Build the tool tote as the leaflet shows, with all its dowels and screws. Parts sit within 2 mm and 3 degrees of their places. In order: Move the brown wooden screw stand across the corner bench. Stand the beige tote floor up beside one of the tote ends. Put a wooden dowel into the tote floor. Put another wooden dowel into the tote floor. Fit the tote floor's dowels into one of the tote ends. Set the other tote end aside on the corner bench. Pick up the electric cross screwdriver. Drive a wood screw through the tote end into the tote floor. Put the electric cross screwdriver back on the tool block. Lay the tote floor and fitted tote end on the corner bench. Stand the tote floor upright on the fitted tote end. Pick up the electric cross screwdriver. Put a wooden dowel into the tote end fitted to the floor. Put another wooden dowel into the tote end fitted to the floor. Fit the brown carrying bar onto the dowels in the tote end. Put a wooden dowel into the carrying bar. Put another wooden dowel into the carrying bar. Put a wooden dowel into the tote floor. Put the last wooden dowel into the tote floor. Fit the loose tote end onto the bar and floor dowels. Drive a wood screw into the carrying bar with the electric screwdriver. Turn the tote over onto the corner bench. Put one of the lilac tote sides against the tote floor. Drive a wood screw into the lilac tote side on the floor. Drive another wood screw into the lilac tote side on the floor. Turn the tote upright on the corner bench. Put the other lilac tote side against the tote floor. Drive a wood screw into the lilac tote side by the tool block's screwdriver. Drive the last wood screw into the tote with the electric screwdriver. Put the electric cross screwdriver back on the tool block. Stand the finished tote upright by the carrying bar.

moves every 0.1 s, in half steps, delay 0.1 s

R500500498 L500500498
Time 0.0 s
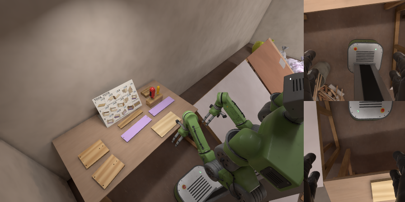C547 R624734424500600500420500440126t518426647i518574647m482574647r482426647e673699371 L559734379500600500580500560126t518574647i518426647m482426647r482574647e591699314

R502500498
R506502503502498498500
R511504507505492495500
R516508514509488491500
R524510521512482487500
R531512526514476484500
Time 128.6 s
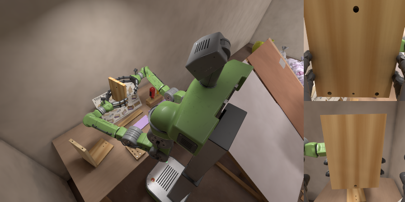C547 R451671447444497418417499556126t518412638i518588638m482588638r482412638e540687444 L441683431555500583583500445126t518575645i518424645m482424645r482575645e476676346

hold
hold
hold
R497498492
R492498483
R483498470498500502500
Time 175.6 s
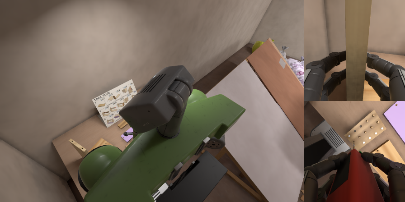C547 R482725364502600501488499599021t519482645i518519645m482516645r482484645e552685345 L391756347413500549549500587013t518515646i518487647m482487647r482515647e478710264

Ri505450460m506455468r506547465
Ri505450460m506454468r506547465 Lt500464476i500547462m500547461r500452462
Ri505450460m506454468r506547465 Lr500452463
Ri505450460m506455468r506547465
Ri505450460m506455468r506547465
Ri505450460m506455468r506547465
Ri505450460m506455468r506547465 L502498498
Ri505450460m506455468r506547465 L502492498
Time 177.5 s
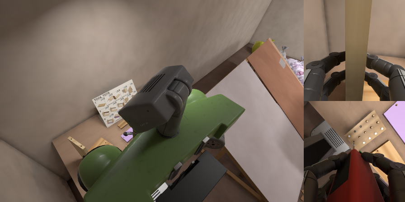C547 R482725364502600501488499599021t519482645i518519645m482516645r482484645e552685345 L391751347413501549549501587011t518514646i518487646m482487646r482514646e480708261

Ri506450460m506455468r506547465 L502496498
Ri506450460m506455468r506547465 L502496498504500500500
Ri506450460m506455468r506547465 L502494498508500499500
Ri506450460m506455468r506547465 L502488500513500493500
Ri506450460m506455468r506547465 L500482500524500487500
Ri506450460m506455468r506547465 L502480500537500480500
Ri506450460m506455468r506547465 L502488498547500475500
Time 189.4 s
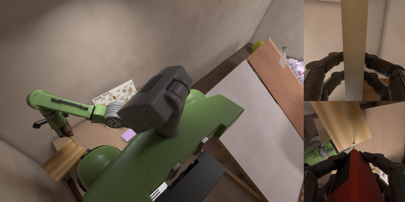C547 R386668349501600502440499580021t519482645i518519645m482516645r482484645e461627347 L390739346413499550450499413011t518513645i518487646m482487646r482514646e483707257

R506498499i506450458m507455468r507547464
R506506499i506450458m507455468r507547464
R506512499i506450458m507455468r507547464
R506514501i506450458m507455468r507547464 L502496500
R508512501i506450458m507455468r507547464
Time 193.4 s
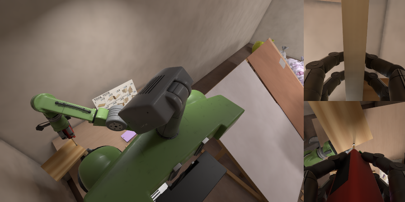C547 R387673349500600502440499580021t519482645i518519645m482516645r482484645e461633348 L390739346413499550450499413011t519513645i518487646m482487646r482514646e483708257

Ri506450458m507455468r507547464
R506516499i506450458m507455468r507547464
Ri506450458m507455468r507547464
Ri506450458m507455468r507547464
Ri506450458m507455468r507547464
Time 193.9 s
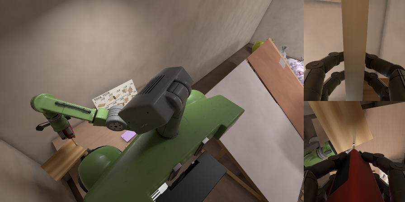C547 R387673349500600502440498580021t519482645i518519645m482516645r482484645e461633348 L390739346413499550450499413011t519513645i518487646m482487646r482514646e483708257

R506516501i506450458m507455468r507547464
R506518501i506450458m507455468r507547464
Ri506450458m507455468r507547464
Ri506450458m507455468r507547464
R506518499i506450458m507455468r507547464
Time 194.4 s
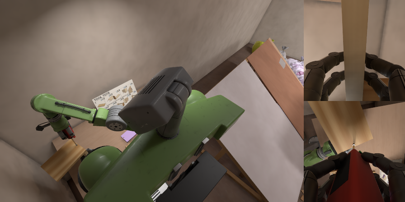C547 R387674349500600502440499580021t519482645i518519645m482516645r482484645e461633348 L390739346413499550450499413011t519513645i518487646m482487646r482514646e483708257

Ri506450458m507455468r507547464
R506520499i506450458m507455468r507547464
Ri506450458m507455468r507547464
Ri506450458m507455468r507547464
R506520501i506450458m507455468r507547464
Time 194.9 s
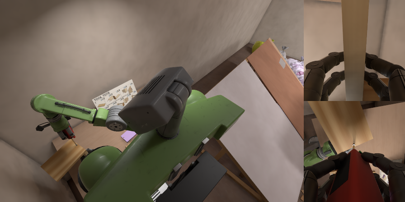C547 R387674349500600502440498580021t519482645i518519645m482516645r482484645e461634348 L390739346413499550450499413011t519513645i518487646m482487646r482514646e483708257

R506522501i506450458m507455468r507547464
Ri506450458m507455468r507547464
Rt499535479i500452467m500454466r500547466
R506522501
hold
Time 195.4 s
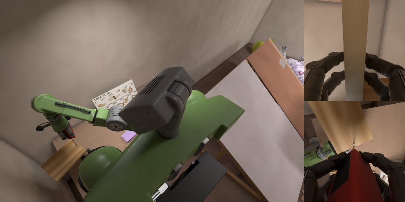C547 R387674349500600502440498580021t519482645i518519645m482516645r482484645e461634348 L390739346413499550450499413011t519513645i518487646m482487646r482514646e483708257

hold
R508522499
hold
R506524499
hold
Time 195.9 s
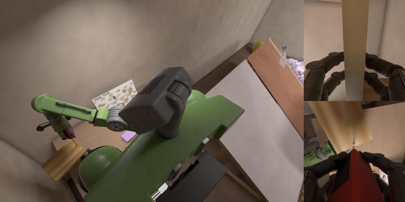C547 R387674349499600502440498580020t520483645i518519645m482516645r482484645e461634348 L390739346414499550450499414011t519513645i518487646m482487646r482514646e483708257

Li501548460m501547462
hold
R506524501
hold
R508526499
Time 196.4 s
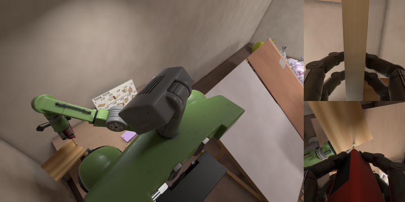C547 R387675349499600502440498580020t520483645i518519645m482516645r482484645e461634348 L390739346414499550450499413011t519513645i518487646m482487646r482514646e483708257

hold
hold
R506526501
hold
R506526499
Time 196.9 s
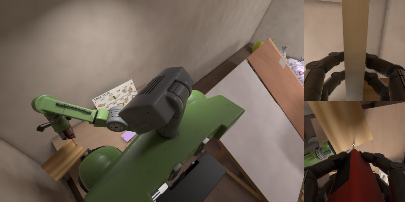C547 R387675349499600502439498580020t520483645i518519645m482516645r482484645e461635348 L390739346414499550450499414011t519513645i518487646m482487646r482514646e483708257

hold
R506526499
Re500508500
R506528501
hold
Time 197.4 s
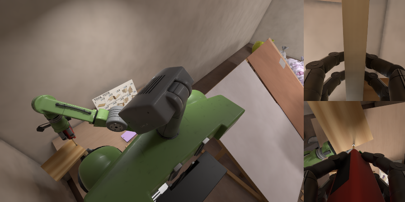C547 R387675349499600502439498580020t520483645i518519645m482516645r482484645e461635348 L390739346414499550450499414011t519513645i518487646m482487646r482514646e483708257

R508528499
R508528499
hold
hold
R506530499
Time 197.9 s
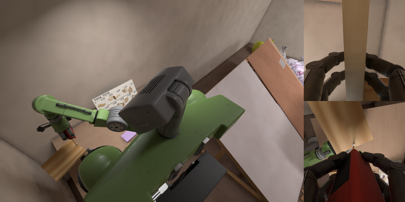C547 R387675349499600502439498579020t520483645i518519645m482516645r482484645e461635348 L390739346414499550450499414011t519513645i518487646m482487646r482514646e483708257

hold
hold
R506530501
hold
R508530501
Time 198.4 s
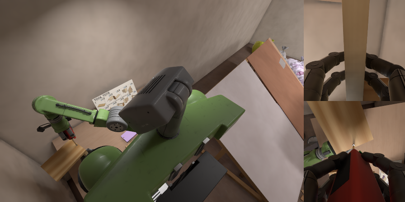C547 R387676349499600502439498579020t520483645i518519645m482516645r482484645e461635348 L390739346414499550450499414011t519513645i518487646m482487646r482514646e483708257

hold
R506530499
R506530499
hold
hold
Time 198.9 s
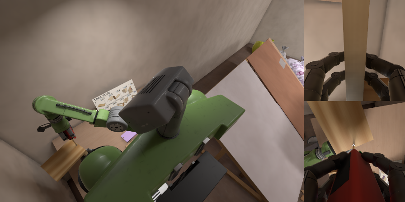C547 R387676349499600502439498579020t520483645i518519645m482516645r482484645e461635348 L390739346414499550450499414011t519513645i518487646m482487646r482514646e483708257

hold
Lt499466479i501548460m501547463r501453464
R506530501 Li501548460m501547463r501453464
Li501548460m501547463r501453464
R508530499 Li501548460m501547463r501453464
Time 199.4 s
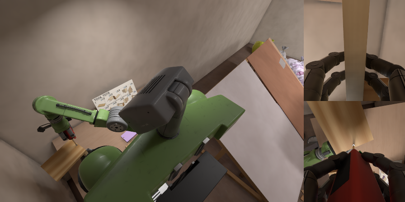C547 R387676349499600502439498579020t520483645i518519645m482516645r482484645e461635348 L390739346414499550450499414011t518513645i518487646m482487646r482514646e483708257

Li501548460m501547463r501453464
R506532499 Li501548460m501547463r501453463
hold
hold
R508532501
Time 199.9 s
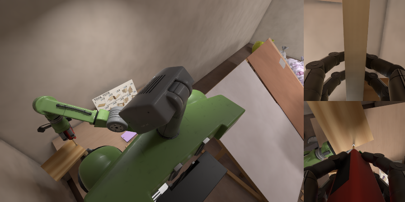C547 R387677349499600502439498579020t520483645i518519645m482516645r482484645e461636348 L390739346414499550450499414011t518513645i518487646m482487646r482514646e483708257

R508532501
hold
R506534501
hold
R508534499
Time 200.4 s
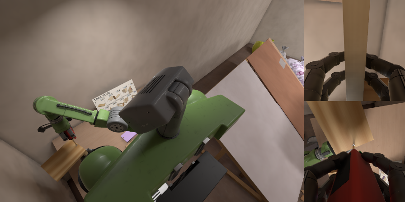C547 R387677349499600502439498579020t520483645i518519645m482516645r482484645e462636348 L390739346414499550450499414011t518513645i518487646m482487646r482514646e483708257

hold
hold
R506536501
hold
R508536501
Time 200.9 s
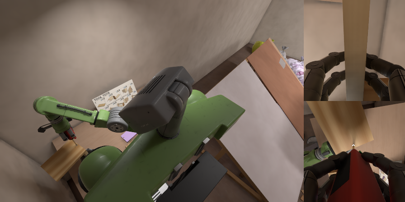C547 R387677349499600502439498579020t520483645i518519645m482516645r482484645e462636348 L390739346414499550450499414011t518513645i518487646m482487646r482514646e483708257

hold
hold
R508536501
hold
R508538501
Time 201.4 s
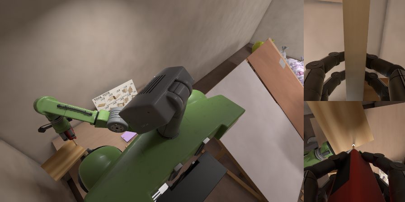C547 R387677349499600502439498579020t520483645i518519645m482516645r482484645e462637348 L390739346414499550450499414011t518513645i518487646m482487646r482514646e483708257

hold
R506538499
R506538501
R508538501
hold
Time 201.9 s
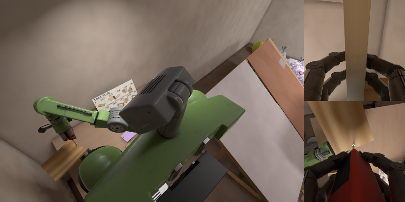C547 R387678349499600502438498579020t520483645i518519645m482516645r482484645e462637348 L390739346414499550450499414011t518513645i518487646m482487646r482514646e483708257

hold
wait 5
R506540501
hold
R508540501 L500498502
R508542501
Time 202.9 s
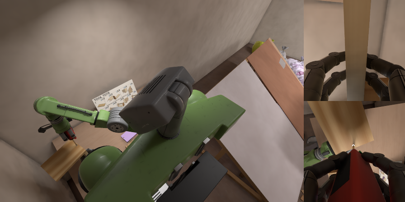C547 R387678349499600502439498579020t520483645i518519645m482516645r482484645e462637348 L390739346414499550450500414011t518513645i518487646m482487646r482514646e483708257

hold
hold
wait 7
R506536501 L500488500496500504500
R506530501 L500476500493500505500
R504516500 L498460502484500512500
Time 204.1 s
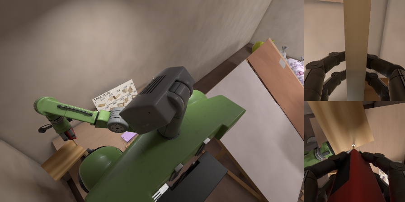C547 R387678349499600502439498579020t520483645i518519645m482516645r482484645e462637348 L390739346414499551449499414011t518513645i518487646m482487646r482514646e484708257

R504498498 L500444502473498521500t500465477i500548462
R506478497 L502442504460498530500
R509464493 L503458506452500535500
R509452495 L505488507447500538500
R505440507496502502500 L505520505443500538500
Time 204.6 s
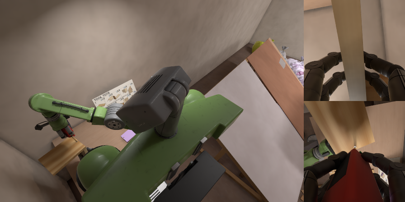C547 R386672350501600504440498580020t520483645i518519645m482516645r482484645e461629347 L389733346414500551452469418011t520512645i518485646m482490645r482517646e485706255

R498446532497506508500 L506552501440500533500r500448461
R491456559497512512500 L508582497436500531500m500539466r500444460
R492472588498516516500i500451465m500454465r500546465e503512547 L513606493434500529500m500536469r500440458e495506509
R496480606502518518500 L517620490432500528500
R504484617504520521500 L520638482430498528500t500462475m500528474r500431454
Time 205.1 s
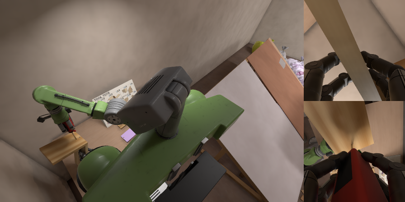C547 R385671360500600500445500584020t521483645i518519647m482516647r482484646e461629354 L388736349414495551469426440014t519516646i518486646m482503640r482534650e482708259

R507476626509524523500 L525644475428496530500
R506488485502498498500t498537478i500454463r500549462 L507474493513500493500m500522479r500423452
L508442487535500480500i500550461m500519483r500420453
Lt497462475i500550460m500523482r500426456
Ri500453465m500458468r500549464 Lm500529476r500432456
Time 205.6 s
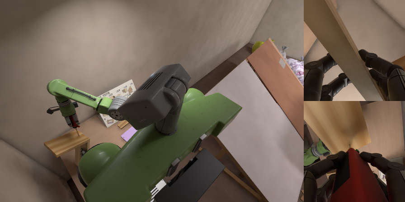C547 R385674369497600493446504584021t521480646i518517646m482512644r482482647e462631360 L387740352415496552472419448013t522512645i518483647m482502638r482534649e481709261

R506508499
hold
hold
hold
hold
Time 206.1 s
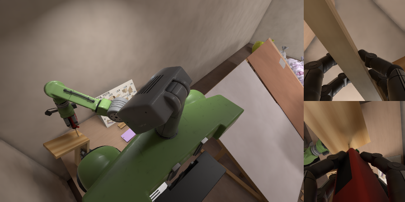C547 R386675369497600496447502585021t521480645i518517646m482513645r482482647e462632359 L388741351415495552473419448013t522512645i518483647m482502639r482533648e481709262

hold
L503494494498498504500
L502494496502500500500
L502494500507500495500
L502494500511500493500
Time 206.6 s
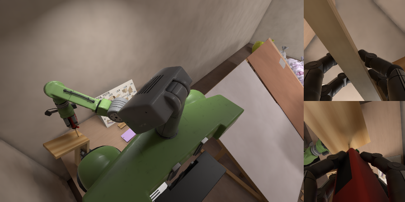C547 R386675368497600496447502585021t521480645i518517646m482513645r482482647e462632359 L388741350415495553471421446013t521512645i518483647m482501639r482532649e481709261

L500492498513502489500t497467477m500532475r500436458
L500492496513502489500m500533474r500438460
L501490494514502487500t497467477m500535472r500441461
L501492494516502488500
L500492496516502488500i500550461m500538470r500444463
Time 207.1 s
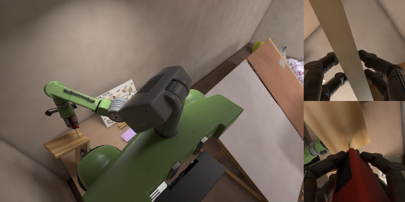C547 R386675368498600496447502585021t521480645i518517646m482513645r482482647e462632359 L388740350417497556461432438012t521511645i518484647m482495641r482524648e483709261

L500492496516502488500
L498492496516500486500t498466476i500549462m500540469r500448465
L498492496518500486500
L500492496516502488500t499466477i500548463m500542467r500451466
L500492496511502489500i500547464r499453467
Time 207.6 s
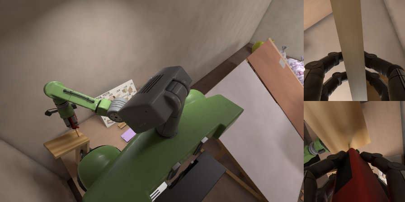C547 R386675368498600497448502585021t521481645i518517646m482513645r482482647e462632359 L388740350418498558452447430011t520512646i518486646m482491642r482518648e485708261

L500492496507500493500
L500494498504498496500i499546465m499544465r499455468
L500494498i499546465m499544465r499455469
hold
hold
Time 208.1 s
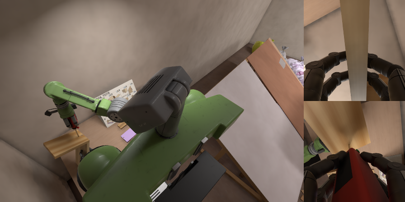C547 R386675368498600497448502586020t521481645i518517646m482513644r482482647e462632359 L387740350419499559449452429011t520513646i518486646m482490642r482517647e486708261

R508502501 Li499546466m499544464r499455470
R508498501
R508490501t496536479i501453464m501458469 Li499546466m499545463r499455470
R508480501 Li499546466m499545463r499455470
R508466501 Li499545466m499545462r499455470
R510452503e498472502 Li499545466m499545462r499455470
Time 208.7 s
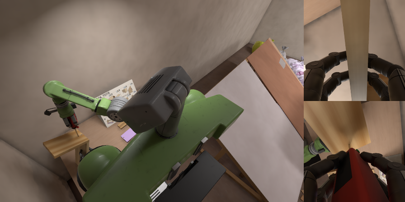C547 R386674368498600497449502586021t521480645i518517646m482513645r482482647e462631359 L387739350419498558450452428011t520513646i518487646m482490642r482517647e486708261

R513438508502502502500 Li499545466m499545462r498455470
R522430517501504506500t497537478m500457467r500549463 Li498545467m499544462r498455471
R544438535503508510500 Lt499464475i500547462m500542470r500448459
R568448556505514513500e556516523 Le505498495
R590460575506520515500
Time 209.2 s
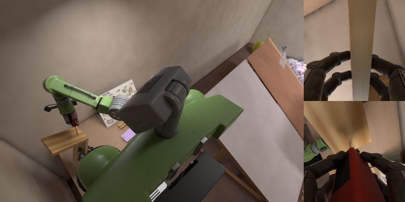C547 R389668369495600497451501587021t521480646i518517646m482512645r482482647e465630360 L386734351419494558451452427011t518516646i518489646m482491641r482517647e485708262

R602470591510524515500
R611476598516526514500 Lr500452461
R615480602521526509500 Lt503462475i500545463m500548465r500454462
R616484606530528503500i500456465r500552460 Lm500552462r500457464
R618490610536530500500e568544504 Lm500555459r500460467e506498499
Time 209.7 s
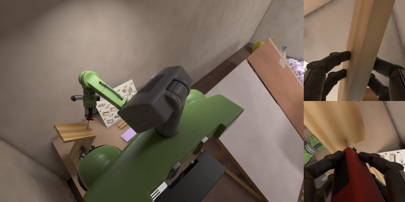C547 R410670384475597493468499595022t522475646i518513646m482509645r482478648e490648366 L387734353420494560450452428011t516515646i518488646m482479647r482507644e485709262

R620494613541534497500e556554501 Le508498501
R622500613545536493500e547560497 Li500549462m500562456r500466471e508496499
R622502613549538492500t497550477i500463467m500467470r500559458e543558493 Le506498503
R626504613550540490500i500465468m500468472e543558491 Lt503466477i500550461r500471475e506498503
R626504609550542488500i500467470m500470474r500565456
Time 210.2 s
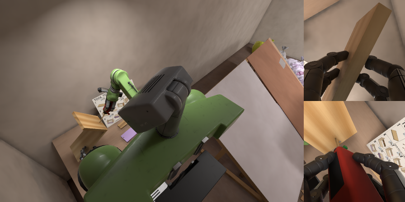C547 R434674404460592502488493599028t521460644i518504644m482502641r482467650e509665369 L388735353420496560449451429012t516512645i518484646m482466649r482496638e485708261

R628504608550542488500 Lm500572455r500476480
R627504605550542488500i500471472m500471476r500570454
R627504603548542487500
R627504601546542487500
R611514584544536489500t498573484i500477476m500471477 L498504484507496495500t501484490i500542466r500477479
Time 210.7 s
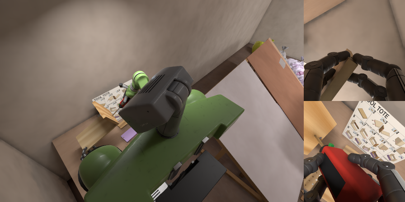C547 R456679424457587522510480597036t521445640i518497641m482501640r482458650e523678369 L388737352420498560449450430003t516504642i518485646m482458648r482493637e485708261

R557528545538518498500i500470474m500473479r500567456e512588485 Lt500483489i500544465m500547466r500494502e504496496
R583520566537530496500t498551480i500460467m500470478r500560458e517572490 L502508498502500496500m500542470r500492503e500496498
R593518569529532497500t497548478i500457465 Lt500511509i500500502m500497505r500524523
R584516560522526499500 L500504496t501509508i500502502m500499505r500523523
R565512544518520498500t496548477i500457467m500466476r500557458 Lt501505507i500503501m500502502
